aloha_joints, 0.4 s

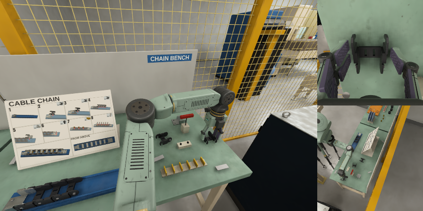R joints 8 105 90 86 75 91 -86, 568 -446 32, 0 0 -100, 16 99 0, 70. Torso joints 610. Base. Head -20 31. Camera 240 -31 502, 80 -29 -52, -34 -94 0
[0.144, 1.835, 1.569, 1.507, 1.305, 1.588, -1.496, 0.59, 0.610, 0.000, 0.000, 0.000, -0.350, 0.548]

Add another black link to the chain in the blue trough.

[0.144, 1.832, 1.572, 1.508, 1.307, 1.586, -1.497, 0.38, 0.610, 0.000, 0.000, 0.000, -0.350, 0.548]
